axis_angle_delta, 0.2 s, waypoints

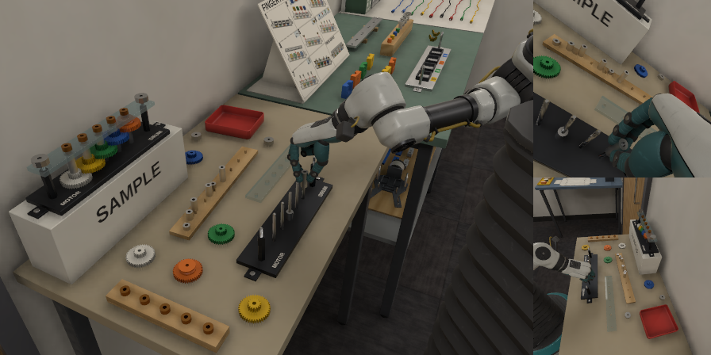R 319 -384 72, 7 0 -100, 71 -70 5, 3, tips 14 37 124, 25 54 126, 6 55 125, -10 43 56, -22 42 51. Base. Camera 605 302 608, -23 -77 -59, -96 28 0

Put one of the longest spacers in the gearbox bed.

position: 0.0 0.0 -0.5; gripper: 0.0; thumb: 0.2 1.1 -0.4; index: -0.3 -0.8 -0.2; middle: 0.0 -0.5 -0.2; ring: 0.0 -0.1 0.0; little: 0.1 0.0 0.0
base: 0.0 0.0 0.0
